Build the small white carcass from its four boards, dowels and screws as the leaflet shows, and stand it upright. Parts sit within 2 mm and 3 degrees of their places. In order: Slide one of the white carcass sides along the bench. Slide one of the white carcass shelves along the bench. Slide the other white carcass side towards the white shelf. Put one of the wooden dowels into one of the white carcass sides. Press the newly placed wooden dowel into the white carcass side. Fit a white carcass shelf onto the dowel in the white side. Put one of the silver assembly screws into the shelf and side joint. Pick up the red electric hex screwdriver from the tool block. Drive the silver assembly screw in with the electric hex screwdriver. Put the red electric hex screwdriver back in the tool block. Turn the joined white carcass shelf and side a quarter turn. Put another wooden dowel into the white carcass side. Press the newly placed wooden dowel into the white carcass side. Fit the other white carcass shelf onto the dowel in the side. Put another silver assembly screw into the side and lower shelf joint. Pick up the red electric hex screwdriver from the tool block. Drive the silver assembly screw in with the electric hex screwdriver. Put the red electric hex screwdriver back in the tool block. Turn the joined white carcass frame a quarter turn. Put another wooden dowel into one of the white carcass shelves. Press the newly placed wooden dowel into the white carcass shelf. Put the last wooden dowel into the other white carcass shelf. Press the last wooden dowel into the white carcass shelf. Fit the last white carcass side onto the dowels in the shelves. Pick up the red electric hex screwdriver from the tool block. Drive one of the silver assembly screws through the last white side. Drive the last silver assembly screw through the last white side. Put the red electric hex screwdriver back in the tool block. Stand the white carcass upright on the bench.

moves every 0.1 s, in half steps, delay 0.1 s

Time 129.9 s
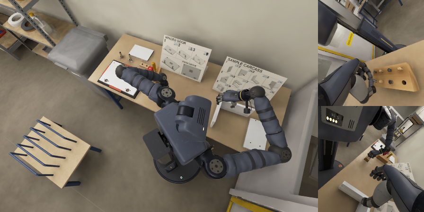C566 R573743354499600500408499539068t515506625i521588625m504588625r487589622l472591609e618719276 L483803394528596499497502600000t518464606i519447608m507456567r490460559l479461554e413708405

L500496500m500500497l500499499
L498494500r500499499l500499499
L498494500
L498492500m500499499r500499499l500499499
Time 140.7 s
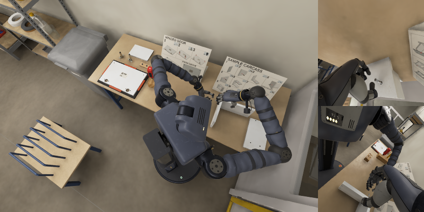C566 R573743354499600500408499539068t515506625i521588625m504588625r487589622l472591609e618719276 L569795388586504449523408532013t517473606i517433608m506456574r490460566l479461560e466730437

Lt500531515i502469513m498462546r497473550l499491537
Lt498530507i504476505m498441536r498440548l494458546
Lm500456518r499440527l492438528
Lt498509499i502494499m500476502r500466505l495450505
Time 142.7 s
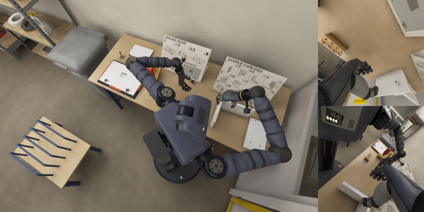C566 R573743355499600500408499539068t515506625i521588625m504588625r487589622l472591609e618718276 L526773412578530444542410510053t515484624i521417626m504415625r488412622l473413610e426710419

L418456537519500525500i500499500
L419456535521500527500
L421456532521500527500
L426460531520500529500
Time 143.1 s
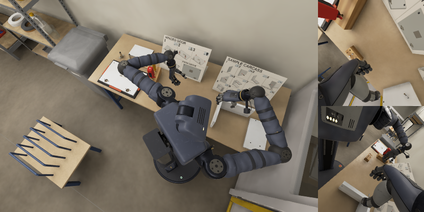C566 R573743354499600500408499539068t515506625i521588625m504588625r487589622l472591609e618718276 L507765420570551450558418497064t515493624i521413625m504414625r488412622l473413610e416705409

L428462529520500529500
L430466528520500529500e487484475
L435470527520500529500e490488479
L437472527520500531500
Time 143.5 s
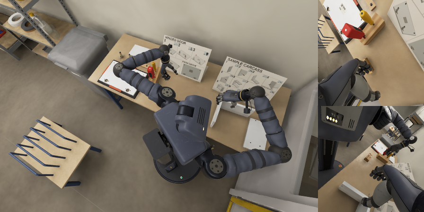C566 R573743354499600500408499539068t515506625i521588625m504588625r487589622l472591609e618719276 L490757427557572460574434486064t515493624i521413625m504414625r488412622l473413610e412700402

L437476527520502531500
L437482527520502529500e499456477
L436486529520500529500e505444477
L436490531520500529500e509438475
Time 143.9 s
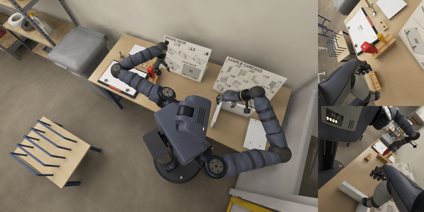C566 R573743355499600500408499539068t515506625i521588625m504588625r487589622l472591609e618719276 L475753433538588472586455477064t515493624i521413625m504414625r488412622l473413610e411694397

L437496533520500529500e509450479
L437504535520500529500
L436512539520500529500
L438518542521500527500
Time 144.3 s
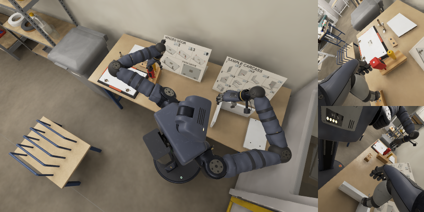C566 R573743354499600500408499539068t515506625i521588625m504588625r487589622l472591609e618719276 L460752441518597486594479472064t515493624i521413625m504414625r488412622l473413610e413684393

L444522539520498523500
L461518528513498515500
L483508513
hold
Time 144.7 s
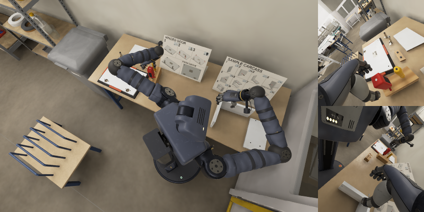C566 R573743355499600500408499539068t515506625i521588625m504588625r487589622l472591609e618719276 L447756450501600498596498471064t515493624i521413625m504414625r488412622l473413610e414681393

L500500498502500500500
hold
hold
L500522498502500500500
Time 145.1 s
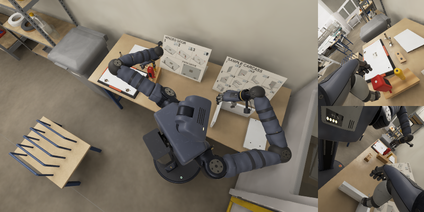C566 R573743354499600500408499539068t515506625i521588625m504588625r487589622l472591609e618719276 L447756450501600500596499471064t515493624i521413625m504414625r488412622l473413610e414681393

L501546496
L502554498502500500500e504518521
L502554500
L500550500
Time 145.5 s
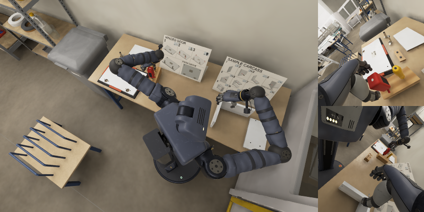C566 R573743354499600500408499539068t515506625i521588625m504588625r487589622l472591609e618719276 L447764450500600501596500471064t515493624i521413625m504414625r488412622l473413610e415683396

L500544500
L500536500
L500530500
L500526500
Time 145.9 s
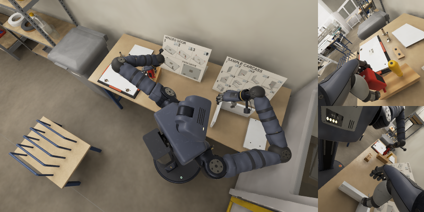C566 R573743354499600500408499539068t515506625i521588625m504588625r487589622l472591609e618719276 L447774450500600501596500471064t515493624i521413625m504414625r488412622l473413610e416685400

L500522500
L500512500
hold
hold
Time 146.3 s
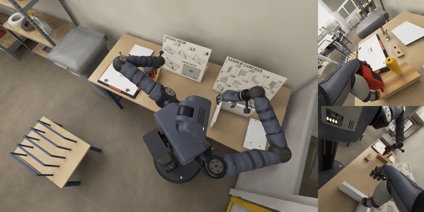C566 R573743355499600500408499539068t515506625i521588625m504588625r487589622l472591609e618719276 L447779450500600501596500471064t515493624i521413625m504414625r488412622l473413610e417686403

Lt500496500i500505500m500504500r500504500l500501499
Lt500495500i500506500m500505500r500505500l500502499
Lt500495500i500506500m500505500r500505500
Lt500496500i500505500m500505500r500505500
Lt500496500i500505500m500505500r500505500l500503500
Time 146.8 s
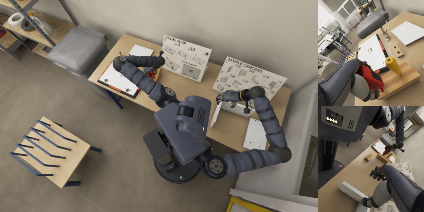C566 R573743354499600500408499539068t515506625i521588625m504588625r487589622l472591609e618719276 L447779450500600501596500471055t515489624i521419625m504418625r488417622l473416610e417686403

Lt500496500i500505500m500505500r500505500l500506500
Lt500496500i500505500m500505500r500505500
Lt500496500i500504500m500505500r500505500l500504500
Lt500496500i500504500m500505500r500505500l500505500
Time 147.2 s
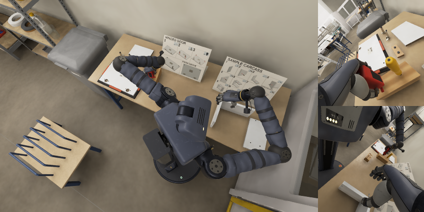C566 R573743354499600500408499539068t515506625i521588625m504588625r487589622l472591609e618719276 L447779450500600501596500471044t515484624i521425625m504424625r488423622l473421609e417686403

Lt500496500i500504500m500505500r500505500l500505500
Lt499500500i500499500m500501500r500506500l500505500
Lt501481496i500508498m500504498l500505500
Lt503462487i500518495m500509496
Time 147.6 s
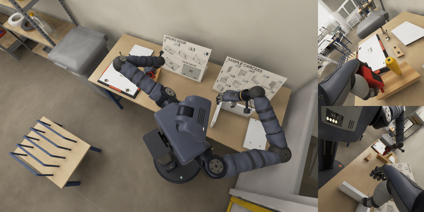C566 R573743354499600500408499539068t515506625i521588625m504588625r487589622l472591609e618719276 L447779450500600501596500471040t515483625i521428625m504428626r488430622l473426609e417686403

Lt506451478i499526492m500514495
Li499527491m501515495
Li499529490m501518494r500508498l500503500
Li500530490
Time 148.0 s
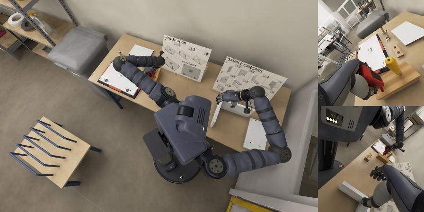C566 R573743355499600500408499539068t515506625i521588625m504588625r487589622l472591609e618719276 L447779450500600501596500471035t516477624i520427625m504427625r488432622l473430609e417686403

hold
hold
L500490498t502454478i501531489r501501500
L500480498
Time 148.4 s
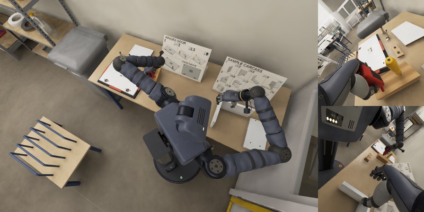C566 R573743355499600500408499539068t515506625i521588625m504588625r487589622l472591609e618719276 L447779450500600501596500471035t518478624i520427625m504428625r487437621l473433609e417686403

L500472500r500499501
L498466500e491496484
L498458500i496529490
L500456500t506454479r500499500
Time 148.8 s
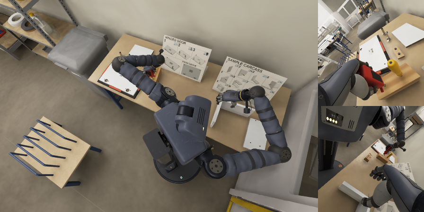C566 R573743355499600500408499539068t515506625i521588625m504588625r487589622l472591609e618719276 L447774450500600501596500471035t514478624i524428625m505427626r488436622l473433609e416685400

L500452498
L500448498
L500446498
L500450498t507454478i500530489m501519493r500501500e494494482
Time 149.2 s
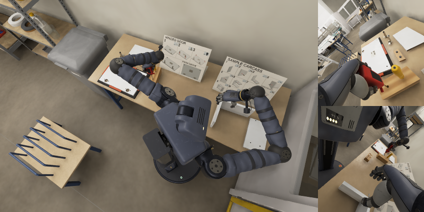C566 R573743355499600500408499539068t515506625i521588625m504588625r487589622l472591609e618719276 L447763450500600501596500471035t514477624i520427625m504427626r487436621l473433609e415682395

L500468500
L500488500r500499500
Lr500497500
hold
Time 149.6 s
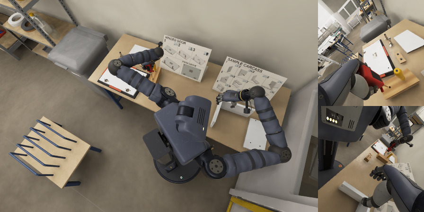C566 R573743354499600500408499539068t515506625i521588625m504588625r487589622l472591609e618719276 L447757450500600501596500471035t515477624i518427625m504427626r487437621l473433609e414681393

R502500498500502500500t500503500i500495500m500496500r500496500l500496501 L503496497498502500500r501500500
R507508504499510504500t500509500i500494500m500495500r500495500l500495501 L517492489493504492500r501502500
R514516509499518506500t500504500i500494500m500495500r500495500l500496500 L534488483487506483500
R520522513498526508500t500503500i500495501m500495500r500495500l500497500 L555488475483506476500i502531489r500498500
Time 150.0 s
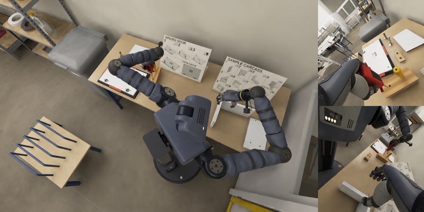C566 R574744355498600500409499542061t515509625i521584625m504585625r487586622l473587610e618719276 L449756449503600499595497470035t516477624i518427625m504427625r487437621l473433609e414681393

R524526513498530510500t500499500i500499501m500499500r500495500l500496500 L568496468480502471500r500496501
R526528514497532512500t500512499i500494500m500497500 L578510462480496471500
R525526516498534510500t500502500i500498500 L584522461480492469500i498530489r500503499
R523526517496534509500t500510499i500494499m500495499 L584534461483490468500e503538531
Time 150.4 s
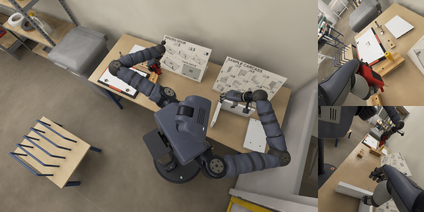C566 R578749358491600499421494560052t515514625i521580626m504581625r487580622l473582610e619723272 L463756442522596485592474471035t516478624i523428626m505427626r488435622l473433609e413685395

R523528515496532509500t500497500i500501500m500499500 L582544461483490468500
R523528515498532510500i500502500 L576550463480490469500t505454479m499519493r501500500
R523526515498534510500 L571552466480492469500
R526528514497534512500e500510480 L564550469478496469500
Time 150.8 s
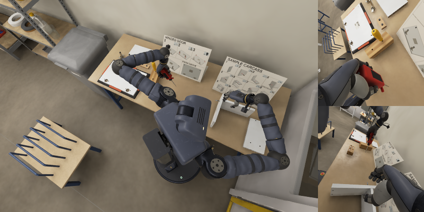C566 R583755362483599499439490579047t515517624i521578626m504579625r487580622l473582610e619727269 L482765433546585475584449483035t516478624i524428626m505427626r488439620l473433609e414692402

R526528514497532512500e500510482 L559548472478498471500
R523526515498532510500e499510485 L553546473478498471500
R521526515498532510500 L549542474476498470500
R524528513498532510500 L547540473476498470500
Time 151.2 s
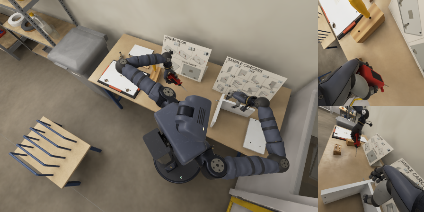C566 R588761366475597502462488592049t515515624i521579626m504579625r487580622l473582610e618729265 L497776426564567463571430495035t516477624i524428626m505427626r488438620l473433609e417698408

R526528514498534510500 L547540473475498472500
R524526513498534510500 L547538473477496473500
R523528515496532509500 L545538473477494473500
R523528515496532509500 L545538471478494471500
